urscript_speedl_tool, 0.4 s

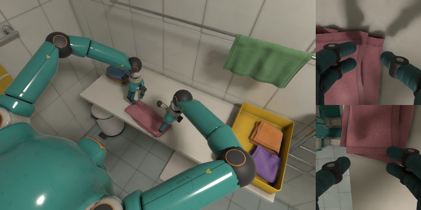R 15 739 444, -28 96 10, 54 7 84, 44, tips 0 -31 146, 12 30 147, -12 30 147. L -128 766 633, -3 100 -3, 71 5 71, 29, tips 0 24 145, 12 -23 146, -12 -23 147. Base. Camera 1667, -2 79 61, 100 2 0

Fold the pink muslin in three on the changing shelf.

speedl(in_tool([0.000, 0.000, 0.000, 0.00, 0.00, 0.00]), a=5) # right
rq_move(166) # right
set_thumb([0.000, 0.000, 0.000]) # right
set_index([0.000, 0.000, 0.000]) # right
set_middle([0.000, 0.000, 0.000]) # right
speedl(in_tool([0.017, -0.024, 0.013, 0.10, -0.01, 0.00]), a=5) # left
rq_move(200) # left
set_thumb([0.000, -0.006, -0.001]) # left
set_index([0.000, 0.002, 0.000]) # left
set_middle([0.000, 0.006, -0.001]) # left
set_base([0.000, 0.000, 0.000])
